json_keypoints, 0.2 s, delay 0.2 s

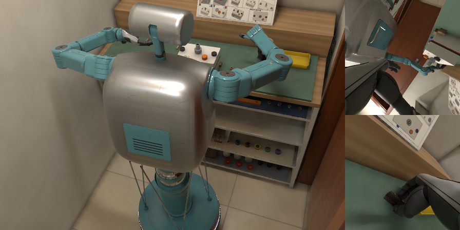R 668 -317 844, 0 1 -100, 84 -54 0, 30, tips 15 25 124, 21 69 125, 4 69 125. L 486 221 1048, 62 -75 21, 75 65 12, 96, tips 15 22 118, 21 -116 118, 4 -117 120. Base. Camera -766 -414 1984, 60 28 -74, 32 -94 -10
{"right": {"points": [667.9, -317.9, 963.8, 647.1, -303.7, 843.9, 688.9, -330.3, 843.7], "thumb": [15.0, 24.6, 124.0], "index": [21.3, 69.2, 125.1], "middle": [4.1, 69.0, 125.2]}, "left": {"points": [411.6, 312.0, 1023.2, 529.6, 259.2, 1055.4, 442.7, 183.7, 1041.4], "thumb": [15.0, 22.4, 117.8], "index": [21.0, -116.2, 118.1], "middle": [4.0, -116.6, 119.7]}, "base": [0.0, 0.0, 0.000]}

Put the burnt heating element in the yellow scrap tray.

{"right": {"points": [668.3, -318.0, 961.9, 649.5, -305.1, 842.0, 687.4, -329.3, 841.8], "thumb": [15.0, 28.6, 124.0], "index": [21.3, 65.2, 125.0], "middle": [4.1, 64.0, 125.2]}, "left": {"points": [411.6, 312.1, 1023.4, 529.7, 259.3, 1055.6, 442.8, 183.8, 1041.6], "thumb": [14.6, 21.9, 117.7], "index": [21.4, -117.0, 118.1], "middle": [4.1, -117.4, 118.9]}, "base": [0.2, 0.0, 0.001]}
